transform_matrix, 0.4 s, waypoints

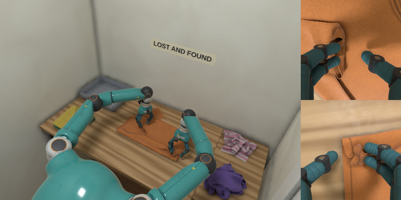R 556 -134 846, -31 0 -95, 0 100 0, 40, tips 0 -29 146, 12 28 147, -12 28 146. L 635 152 840, -6 0 -100, 88 -47 -5, 31, tips 0 25 146, 12 -24 147, -12 -24 147. Base. Camera -229 -465 1885, 65 43 -63, 58 -81 4
right matrix: -0.950 -0.003 -0.312 0.556 -0.002 1.000 -0.003 -0.134 0.312 -0.002 -0.950 0.846; gripper: 0.040; thumb: 0.000 -0.029 0.146; index: 0.012 0.028 0.147; middle: -0.012 0.028 0.146
left matrix: 0.470 0.881 -0.060 0.635 0.882 -0.470 0.003 0.152 -0.026 -0.054 -0.998 0.840; gripper: 0.031; thumb: 0.000 0.025 0.146; index: 0.012 -0.024 0.147; middle: -0.012 -0.024 0.147
base: 0.000 0.000 0.000

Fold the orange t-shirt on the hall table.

right matrix: -0.980 -0.002 -0.198 0.551 -0.001 1.000 -0.006 -0.140 0.198 -0.006 -0.980 0.873; middle: -0.012 0.029 0.146
left matrix: 0.441 0.897 -0.031 0.637 0.897 -0.441 -0.002 0.153 -0.016 -0.026 -1.000 0.865; gripper: 0.034; thumb: 0.000 0.026 0.146; index: 0.012 -0.025 0.147; middle: -0.012 -0.025 0.147
